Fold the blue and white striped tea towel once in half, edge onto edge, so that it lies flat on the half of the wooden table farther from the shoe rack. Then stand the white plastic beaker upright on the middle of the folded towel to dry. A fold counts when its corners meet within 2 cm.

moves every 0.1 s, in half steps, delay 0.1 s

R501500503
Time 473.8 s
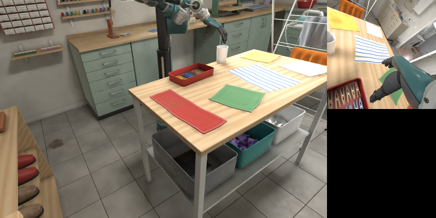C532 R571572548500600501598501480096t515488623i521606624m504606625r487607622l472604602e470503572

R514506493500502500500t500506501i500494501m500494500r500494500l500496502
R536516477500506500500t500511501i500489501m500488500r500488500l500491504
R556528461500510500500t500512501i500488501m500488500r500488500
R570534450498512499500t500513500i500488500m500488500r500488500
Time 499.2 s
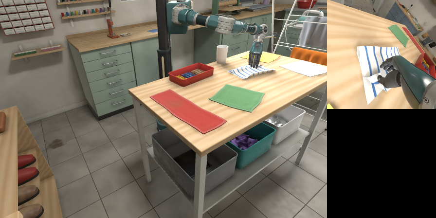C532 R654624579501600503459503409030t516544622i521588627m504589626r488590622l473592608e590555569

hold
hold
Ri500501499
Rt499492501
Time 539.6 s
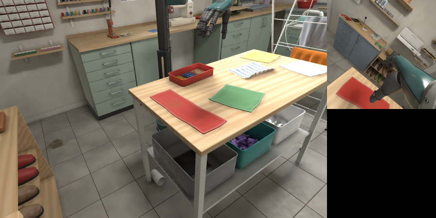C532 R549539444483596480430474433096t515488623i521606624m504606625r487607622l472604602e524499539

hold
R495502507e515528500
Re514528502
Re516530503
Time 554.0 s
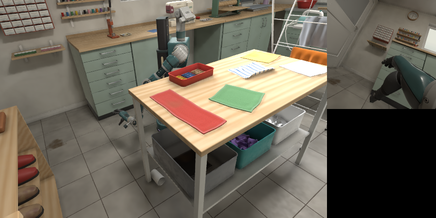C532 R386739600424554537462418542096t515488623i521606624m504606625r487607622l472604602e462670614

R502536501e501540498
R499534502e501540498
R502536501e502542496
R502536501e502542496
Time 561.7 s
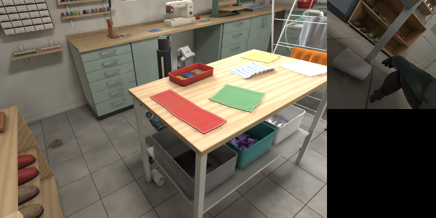C532 R470818543458587474427450453096t515488623i521606624m504606625r487607622l472604602e458736611

R534506441500502504500
R534506441500502504500
R536508443500502504500
R534508443500502504500
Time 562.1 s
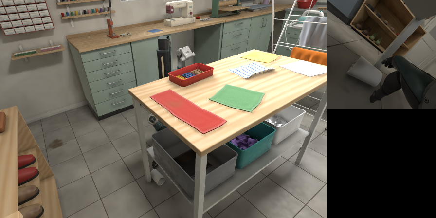C532 R478820529454585475428448454096t515488623i521606624m504606625r487607622l472604602e468744599

R533506445500502504500
R530504452500500504500
R523504462500500504500
R514502478
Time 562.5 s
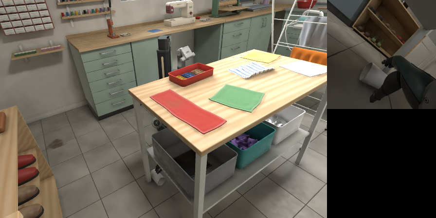C532 R484821519451584475430445454096t515488623i521606624m504606625r487607622l472604602e476748592

Re507500488
hold
hold
R499500502
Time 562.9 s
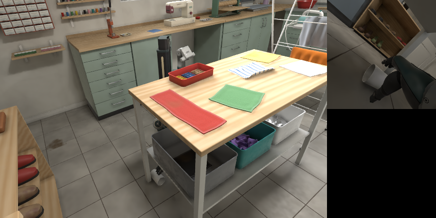C532 R485821518451583475430445454096t515488623i521606624m504606625r487607622l472604602e477748590

Re509518524
R499500502e519534547
Re527542558
R499502502e532542556
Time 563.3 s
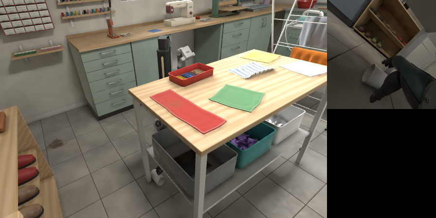C532 R485821518451584475430445454096t515488623i521606624m504606625r487607622l472604602e479751595

Re538540554
R499500502e535532544
Re520518524
hold
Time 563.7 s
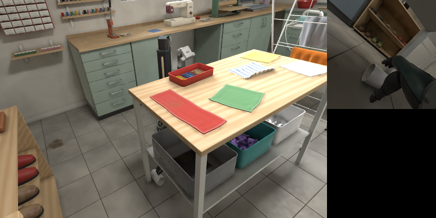C532 R485821518451584475430445454096t515488623i521606624m504606625r487607622l472604602e486759606

hold
hold
R491502492507498490500
R484504482515494480500
R481504479517492477500
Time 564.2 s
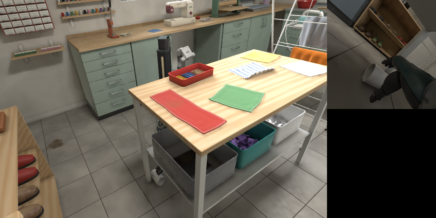C532 R483822517455586477428450452096t515488623i521606624m504606625r487607622l472604602e484758607

R485508480514494478500
R483516484511496485500
R486520487507498490500
R488524493505500493500
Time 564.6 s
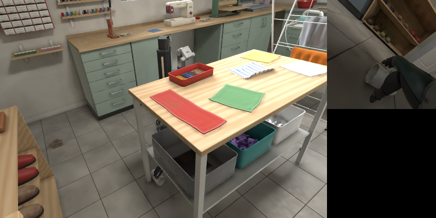C532 R481824514467593484425464445096t515488623i521606624m504606625r487607622l472604602e482757605

R489526495504500495500
R489524495502500494500
R491520496502500494500
hold
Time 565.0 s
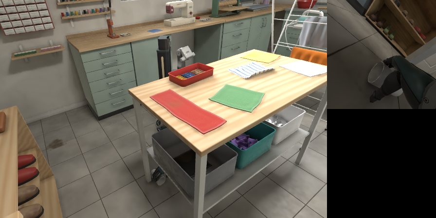C532 R479830512471595487423469444096t515488623i521606624m504606625r487607622l472604602e482757603

hold
R500500500
hold
hold
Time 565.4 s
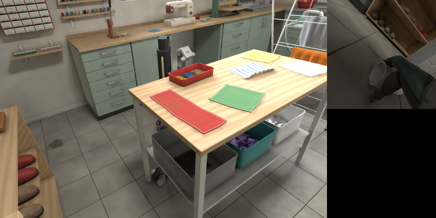C532 R478831512472595488423471443096t515488623i521606624m504606625r487607622l472604602e483757603

Rt500502501i500497501m500498500r500497500l500498501
Rt500508501i500492501m500492500r500491500l500494503
Rt500512501i500489501m500488500r500489500l500492504
Rt500513501i500487500m500488500r500490499
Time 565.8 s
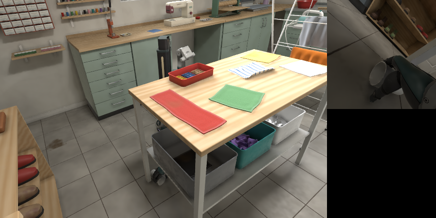C532 R478831512472595488423470443093t515492624i521599626m504601625r487601622l472600604e483757603

Rt500507501i500489500m500488500r500495500l500495503
Rt499504503i500499501m500499500r500499500l500496502
Rt499516503i500494501m500498500r500497500
Rt500527502i500489501m500496500r500496500
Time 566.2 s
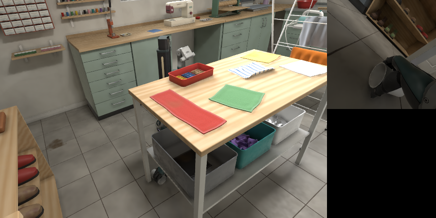C532 R478831512472595488423470443080t515498626i521592626m504594625r487595622l472594608e483757603

Rt500528501i499485501m500493500
Rt500525499i499483500m500490499r501494501l500498501
Rt499523499i500482500m501489499r501493501l500499501
Rl501498501
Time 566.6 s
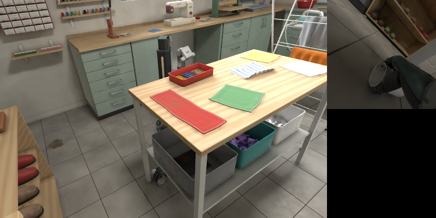C532 R478831512472595488423470443072t516505627i521591626m504593625r487595622l472593608e483757603

Ri500484500m501491500r500495500l501497501
R502496501m500492500
R507486505
R513476510499500502500
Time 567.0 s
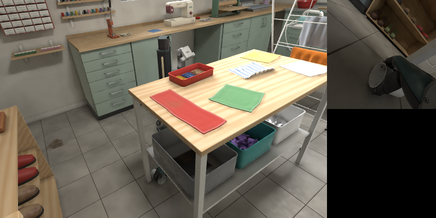C532 R478831512472595488423470443072t516504626i521590626m504592626r487593622l472591609e482757603

R521472518492500508500r501495500l500499500
R526472526487500516500
R523476536482502521500e504508526
R518478538482502521500r500495500l500501500e502504525
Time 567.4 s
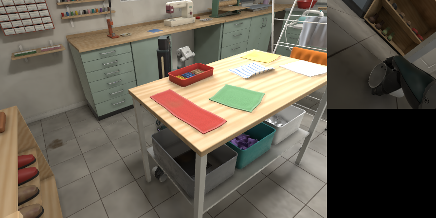C532 R482825516465592482425461446072t516504626i521590626m504592626r488593622l472591608e482758608

R504484541488500512500e486494522
R491486542496500505500e467482516
R479490543e456474511
R478494541t498524499l500498501e458472510
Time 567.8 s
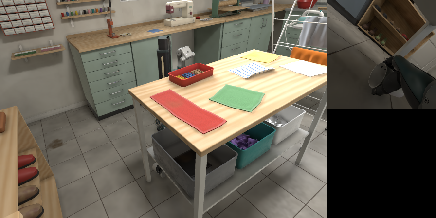C532 R482822525459588476428452449072t516504626i521590626m504592626r487593622l472592608e476755613

R480494537e467476512
R483494530e473480508
R490496518e484486502
R498498506
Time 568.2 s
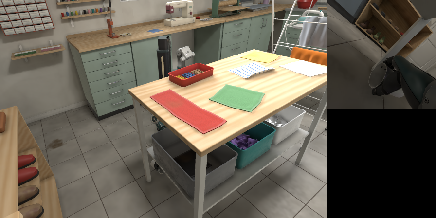C532 R478821532459588476428452449072t515504626i521590626m504591626r487593622l472591609e470750615

hold
R500500500
R497498503
R485494520499500502500e477480499
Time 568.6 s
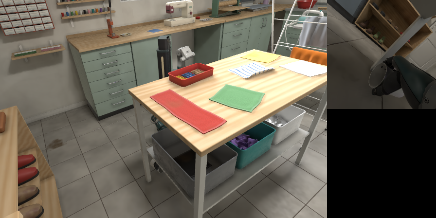C532 R478821532459588476428453449072t515504626i521590626m504591626r487593622l472591609e470750615

R472490538e462468507
R462488551e459464528
R459488559e467468545
R458486560e470468550
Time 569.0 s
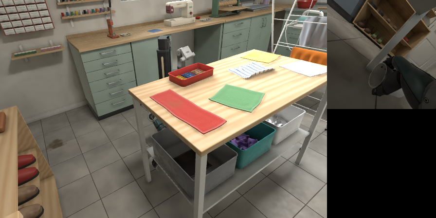C532 R472819541458588476428452449072t515504626i521590626m504591626r487593622l472591609e463743620

R456488555e472468544
R443492530497504507500e483480525
R429496504492510514500e496494505
R421494492490512518500t498523499r501494500l501500500e501500494
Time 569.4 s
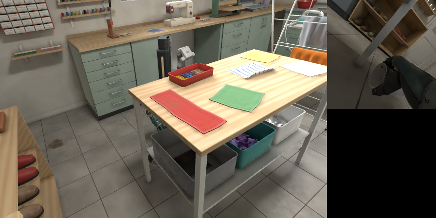C532 R461817549455586475429449452072t515504626i521590626m504591626r487593622l472591609e459739626

R420490493490512518500e499498493
R418486497491512516500e496496494
R419484502491512516500t498523500i500486500l500498501e496496494
R418480503492512518500
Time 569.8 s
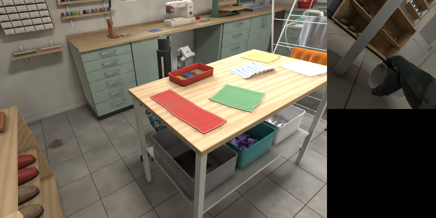C532 R445816548445579474431439461071t515504626i521589626m504591626r488593622l473591608e458738625

R419480506492514518500
R421480507492512518500t499524500m501494500l499500500
R422480508492512518500
R424482510493512517500
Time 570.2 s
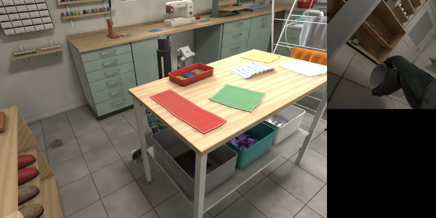C532 R425811549432569475437428472072t514503626i521589626m504591626r488592622l472591609e458737624

R427482512493512517500e501502483
R429482513494512519500
R432482512494512519500
R435482515495512517500
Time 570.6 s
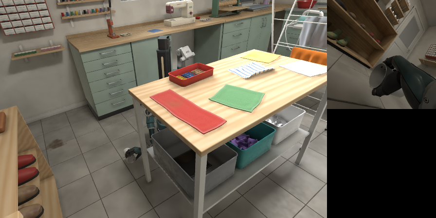C532 R409808551422558478445419481072t514503626i521589626m504591626r488592622l472591609e458738620

R436480518495512517500
R437478520495512517500
R441478525497510516500
R449480526498510514500t500523500m500494499r500495501l501500500
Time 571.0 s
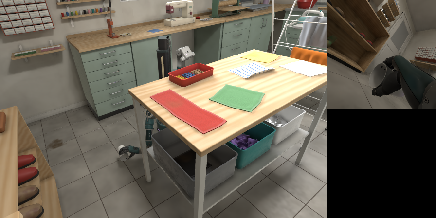C532 R395804555414548483454412489072t515503626i521589626m504591626r488592622l472591609e460740617

R457480525497508512500
R468482519498506510500
R478486515499506508500
R491492507t500523500r500496500l500499501
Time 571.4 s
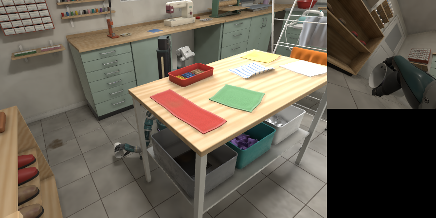C532 R386800559409540487461408492072t515503626i521589626m504591626r487592622l473591609e461740615

hold
R499498502
hold
hold
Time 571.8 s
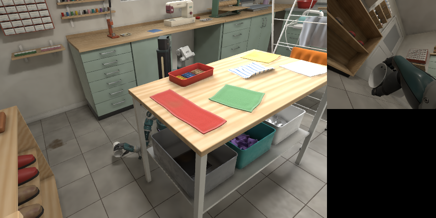C532 R385799560409539488461408493072t516503626i521589626m504591626r487592622l473590609e461740615

R502494501
R502488501e503494503
R499480502e504486502
R500474500e503478497
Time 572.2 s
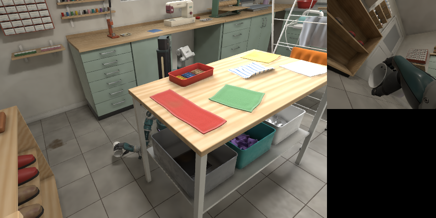C532 R385798560409539488461408493072t516503626i521589626m504591626r487592622l473590609e461739616

R501468498e503472497
R503462499e503466497
R502456501e501460498
R502450501e497454501
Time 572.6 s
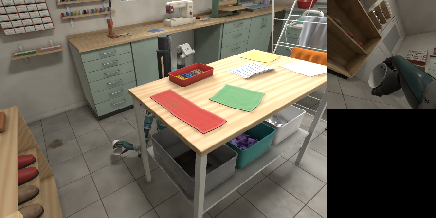C532 R385792560409539488461408493072t516503626i521589626m504591626r487592622l473590609e461734616

R500444500e493450506
R499450502e497456503
R499454502e500458500
R502458501e503460497
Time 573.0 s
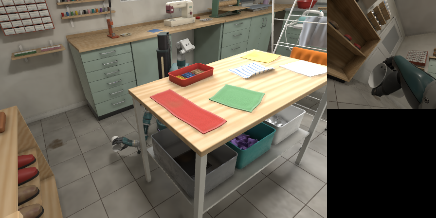C532 R385781560409539488461408493072t516503626i521589626m504591626r487592622l473590609e459721617

R502456501e503460497
R502454501e501458498
R500454500e501458498
R500454500e501458498
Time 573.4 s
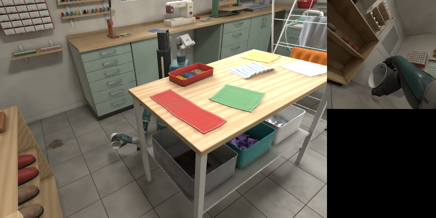C532 R385773560409539488461408493072t516503626i521589626m504591626r487592622l473590609e460714617

R500458500e503460497
R502458501e503462497
R502456501e501460498
R502454501e501458498
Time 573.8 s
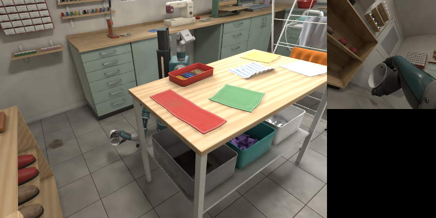C532 R385764560409539488461408493072t516503626i521589626m504591626r487592622l473590609e460706617

R500456500e502458496
R502458501e503462497
R502458501e503462497
R502454501e501458498
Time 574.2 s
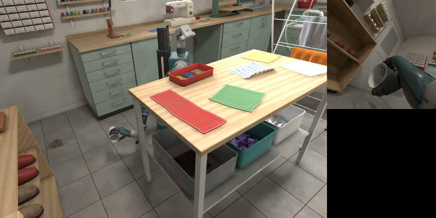C532 R385754560409539488461408493072t516503626i521589626m504591626r487592622l473590609e460695617

R500454500e501458498
R500456500e501458498
R501458503e502460496
R502456501e502460496
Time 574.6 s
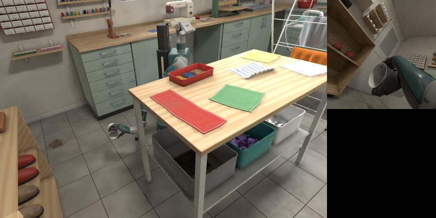C532 R385745560409539488461408493072t516503626i521589626m504591626r487592622l473590609e459685617

R502456501e503460497
R502456501e502460496
R500456500e502460496
R500454500e501460498
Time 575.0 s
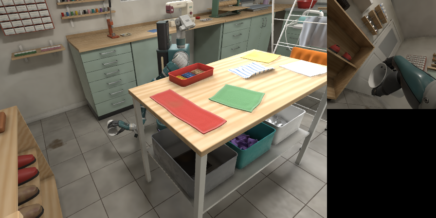C532 R385736560409539488461408493072t516503626i521589626m504591626r487592622l473590609e459677617

R502456501e503460497
R501454503e501456498
R502456501e502460496
R502456501t498524500m500494500e502460496
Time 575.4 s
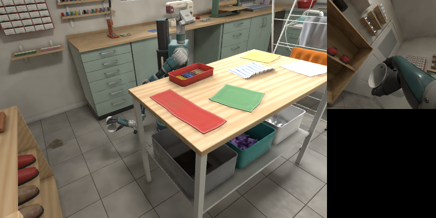C532 R385727560409539488461408493072t516503626i521589626m504591626r487592622l473590609e459668617

R502456501e502460496
R500456500e502460496
R502456501e502462496
R502456501e501460498
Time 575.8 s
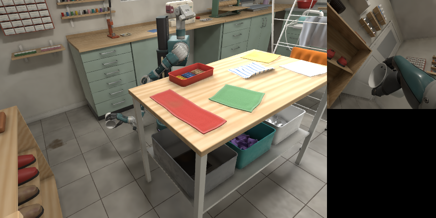C532 R385720560409539488461408493072t515503626i521589626m504591626r487592622l473590609e459661617

R502458501e502460496
R502460501e503462497
R502460501e504464495
R501460503e504462495
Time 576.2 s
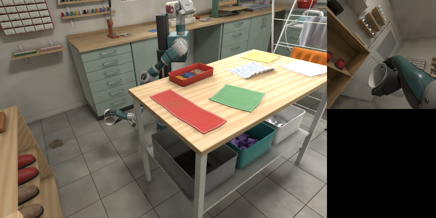C532 R385710560409539488461408493072t515503626i521589626m504591626r487592622l473590609e460651617

R502462501e506464492
R502468501e509470489
R502476501e508480492
R502484501e504488495
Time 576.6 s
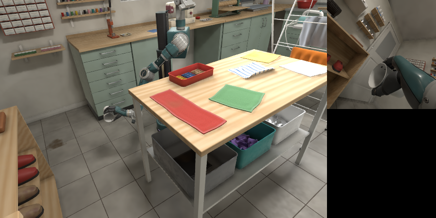C532 R385703560409539488461408493072t515503626i521589626m504591626r487592622l473590609e461644616

hold
R502494501
hold
hold
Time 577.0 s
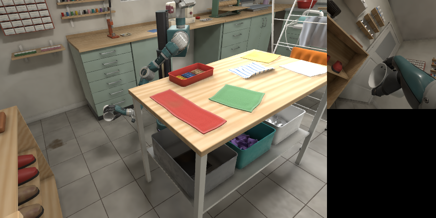C532 R385702560409539488461408493072t515503626i521589626m504591626r487592622l473590609e461643616

hold
hold
R502492501
R502486501e502490496
R502478501e502482494
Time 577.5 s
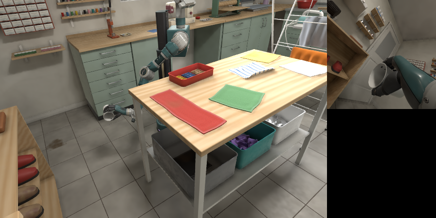C532 R385701560409539488461408493072t515503626i521589626m504591626r487592622l473590609e460642616

R502472501e505476493
R502468501e504470495
R501460503e502464496
R502454501e498458499
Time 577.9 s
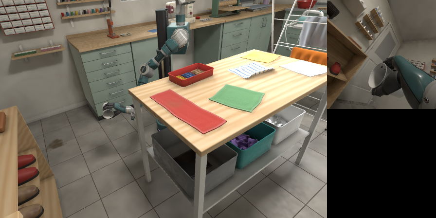C532 R385696560409539488461408493072t515503626i521589626m504591626r487592622l473590609e461638616

R502448501e494454504
R502450501e497456503
R501452503e500458500
R502454501e501458498
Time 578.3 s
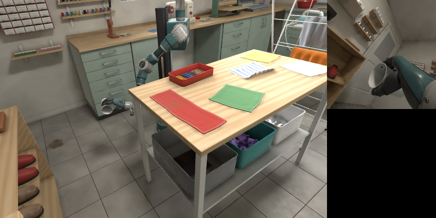C532 R385686560409539488461408493072t515503626i521589626m504591626r487592622l473590609e460628617

R502454501e501460498
R502456501e502460496
R501460503e502462494
R502460501e503464493
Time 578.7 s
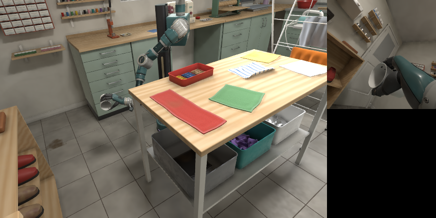C532 R385676560409539488461408493072t515503626i521589626m504591626r487592622l473590609e459617617

R502458501e502462496
R502456501e502460496
R501454503e501458498
R502456501e502460496
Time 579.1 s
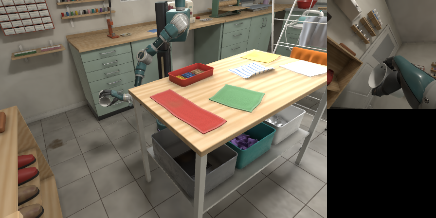C532 R385668560409539488461408493072t515503626i521589626m504591626r487592622l473590609e459611617

R504456502e502462496
R504458502e504462495
R501454503e502458496
R502454501e502458496
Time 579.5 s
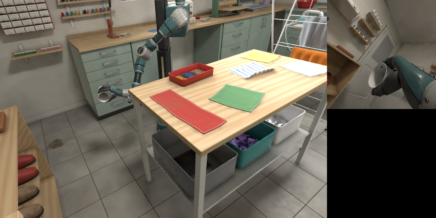C532 R385658560409539488461408493072t515503626i521589626m504591626r487592622l473590609e459600617

R502454501e502460496
R504458502e504462495
R502458501e502460494
R502458501e502460494
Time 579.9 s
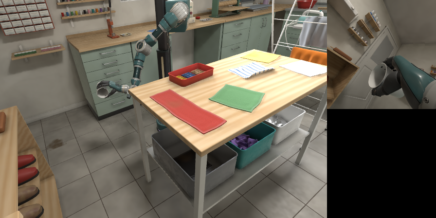C532 R385649560409539488461408493072t515503626i521589626m504591626r487592622l473590609e460591617

R502456501e502460494
R504454502e502458496
R502454501e502460496
R501458503e502462496
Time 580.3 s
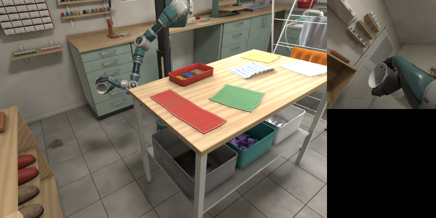C532 R385640560409539488461408493072t515503626i521589626m504591626r487592622l473590609e459582617

R501460503e502464494
R504456502e502460496
R504454502e502458496
R502454501e502458496
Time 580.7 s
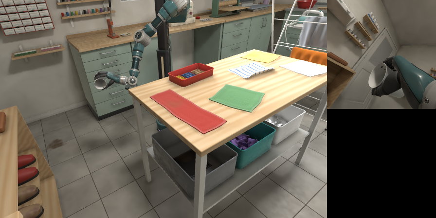C532 R385632560409539488461408493072t515503626i521589626m504591626r487592622l473590609e459573617

R501456503e502460496
R502456501e502462496
R504458502e502462494
R504458502e502462494
